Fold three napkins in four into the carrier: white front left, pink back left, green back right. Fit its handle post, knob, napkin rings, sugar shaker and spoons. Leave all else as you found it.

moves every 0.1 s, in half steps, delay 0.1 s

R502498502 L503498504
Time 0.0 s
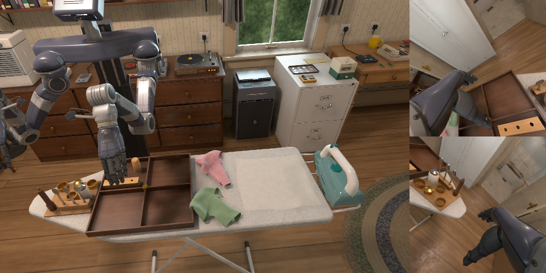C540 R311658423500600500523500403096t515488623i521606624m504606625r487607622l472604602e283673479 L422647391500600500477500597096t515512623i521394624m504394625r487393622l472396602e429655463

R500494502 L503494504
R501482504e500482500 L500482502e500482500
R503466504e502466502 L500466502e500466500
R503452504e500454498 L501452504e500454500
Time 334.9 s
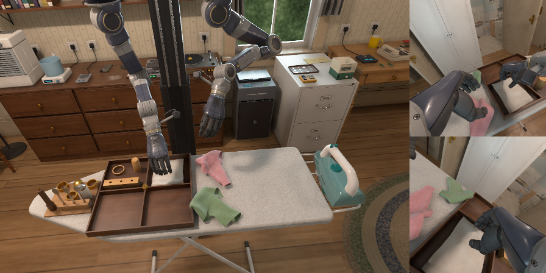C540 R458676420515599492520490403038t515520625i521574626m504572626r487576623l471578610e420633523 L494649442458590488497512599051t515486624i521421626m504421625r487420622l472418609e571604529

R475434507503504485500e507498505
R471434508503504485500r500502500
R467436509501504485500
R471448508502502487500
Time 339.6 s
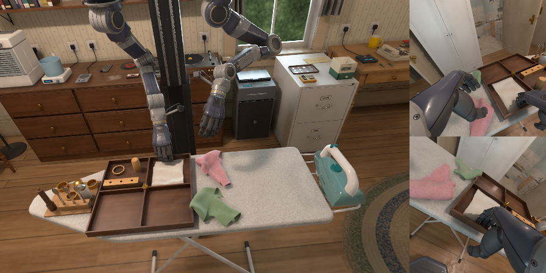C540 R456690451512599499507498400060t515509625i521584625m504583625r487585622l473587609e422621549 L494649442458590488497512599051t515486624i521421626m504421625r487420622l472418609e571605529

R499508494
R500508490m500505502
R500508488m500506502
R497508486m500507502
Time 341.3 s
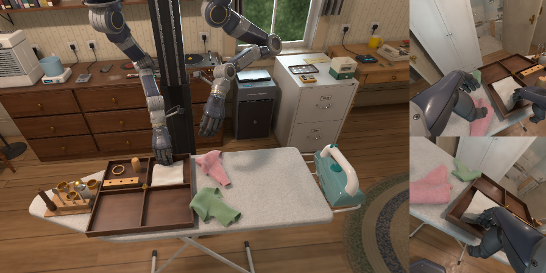C540 R457690446512599499507498400061t515509625i521584625m504587625r487585622l473587609e422624545 L494649442458590488497512599051t515486624i521421626m504421625r487420622l472418609e571605529

Rm500501501
hold
Rm500501501
Rm500500501
hold
hold
Rm500500501
hold
Rm500499501
hold
Rm499499501
hold
hold
Rm500499500
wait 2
Rm500498501
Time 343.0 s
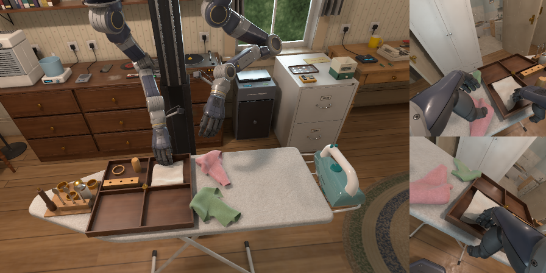C540 R456690446512599499507498400061t515509625i521584625m504585625r487585622l473587609e422624545 L494649442458590488497512599051t515486624i521421626m504421625r487420622l472418609e571605529

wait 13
Rm499498500
hold
hold
hold
Rm500499501
hold
hold
hold
hold
hold
hold
hold
Rm500500501
hold
hold
hold
hold
hold
hold
hold
hold
Rm500501501
hold
hold
hold
hold
hold
hold
hold
Rm500501501
hold
hold
hold
Rm500502501
hold
hold
hold
hold
R499504504i500499500m500500501r500499500l500499500
R499492504t500504500i500495500m500495500r500495500l500495500
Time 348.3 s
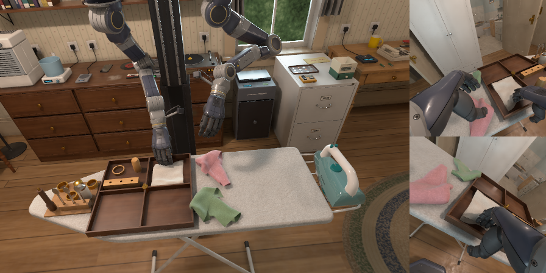C540 R456690446512599499507499400060t515509625i521584625m504585625r487585622l473587609e422624545 L494649442458590488497512599051t515486624i521421626m504421625r487420622l472418609e571605529

R498474502
R498450500500498498500t500504500
R498434502499498494500t500503500m500499500r500495500l500495500
R495430497497498484500t501508499i500496500m500498500r500495500l500494500
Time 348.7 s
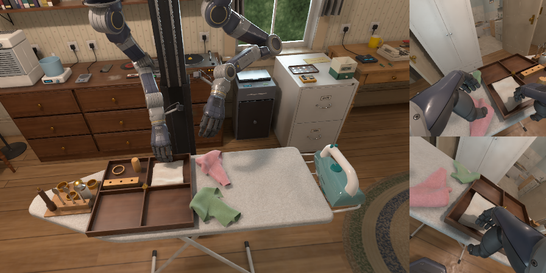C540 R456684446513599500508499400052t515513625i521580625m504580625r487580622l473582609e421624546 L494649442458590488497512599051t515486624i521421626m504421625r487420622l472418609e571605529

R494432489495496476500t500502500i500499500m500499500r500501500l500501500
R494436479495496474500t500499500i500501500
R494438469495496474500i500502500m500501500l500504500
R494440460495496473500
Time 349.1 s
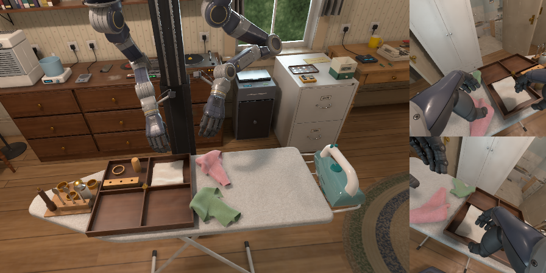C540 R456669444527596498510495401047t515516624i521578625m504579625r487579622l473581609e417624546 L494649442458590488497512599051t515486624i521421626m504421625r487420622l472418609e571604529

R495442456495496473500
R494452460496498478500
R496466470497498486500
R497484486498498492500
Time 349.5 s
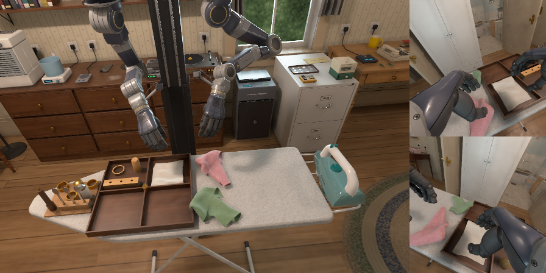C540 R456656434545589496511490401050t515514624i521579625m504580625r487580622l473582609e413629537 L494649442458590488497512599051t515486624i521421626m504421625r487420622l472418609e571604529

hold
hold
hold
hold
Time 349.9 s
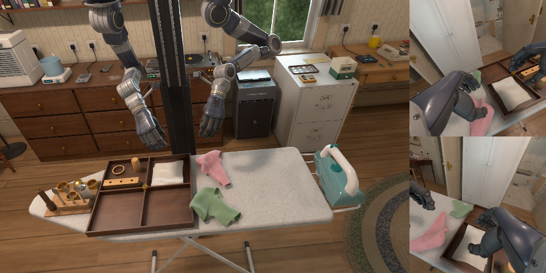C540 R456654432548588496512489401050t515514624i521579625m504580625r487580622l473582609e413630535 L494649442458590488497512599051t515486624i521421626m504421625r487420622l472418609e571605529

hold
Le488510513
Le471526528
R498498502 Le460536536
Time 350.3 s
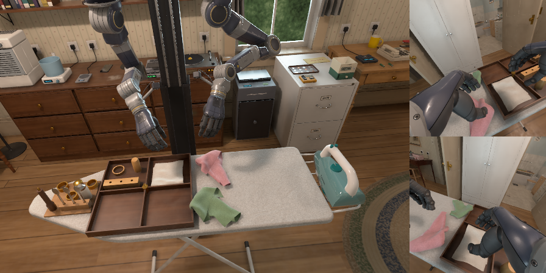C540 R456654432548588496512489401050t515514624i521579625m504580625r487580622l473582609e413630535 L494649442458590488497512599051t515486624i521421626m504421625r487420622l472418609e570605530

Le456536535
Le454534534
Le451532532
Le449532529
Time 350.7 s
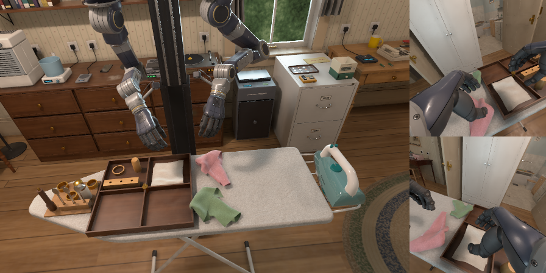C540 R456654433548588495512489401050t515514624i521579625m504580625r487580622l473582609e413630535 L494649442458590488496512599051t515486624i521421626m504421625r487420622l472418609e560613538

Le446530527
Le443528523
Le443524521
Le444522517
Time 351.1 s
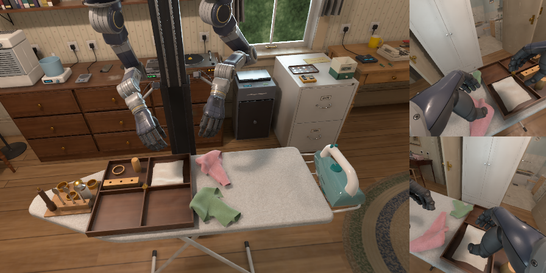C540 R456654432548588495512489401050t515514624i521579625m504580625r487580622l473582609e413630535 L494649442458590488497512599051t515486624i521421626m504421625r487420622l472418609e548620544

Le446520515
Lt500495500i500504500m500503500r500504500l500503500e447520510
L503502493502502498500t501496500i500502500m500501500r500505500l500505500
L507508484505506493500t501490499i500505499m500502499
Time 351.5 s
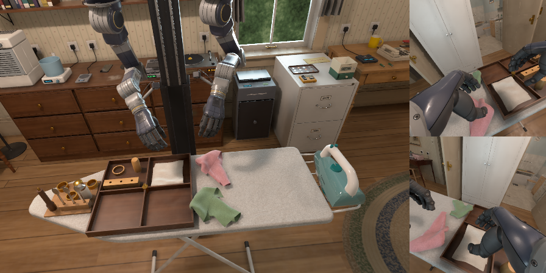C540 R456654433548588496512489401050t515514624i521579625m504580625r487580622l473582609e413631535 L494650441459590488497512599047t515484624i521423626m504422625r487422622l473419609e536624547

L513514473510510490500t500499500i500502500m500501500
L518518466511512486500t500494499i500505499m500503499
L517520462511512486500t500502500i500501500m500502500
L519520462511512484500t500497500i500502500m500501500
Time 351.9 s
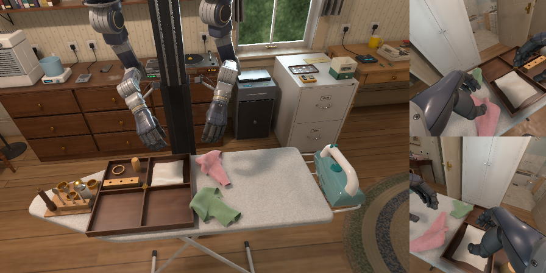C540 R456654432548588495511489401050t515514624i521579625m504580625r487580622l473582609e413631535 L497653435466594497505505600038t515479624i521427625m504424625r487425622l472423609e529631537

L517518462511514484500t500503501i500498501m500501501
L517518464511514486500i500499500
L517520464511512486500t500502500
L517520462511512484500e421494418
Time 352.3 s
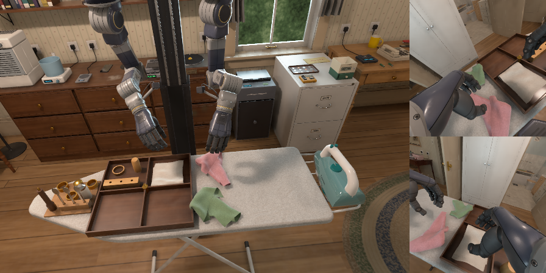C540 R456654432548588495511489401050t515514624i521579625m504580625r487580622l473582609e413631535 L502658427476597509515494599040t515480625i521426625m504425625r487425622l472423609e511636520

L517518462511514484500e437486421
L519518464511514484500
L517520464511512484500
L517520462511512484500
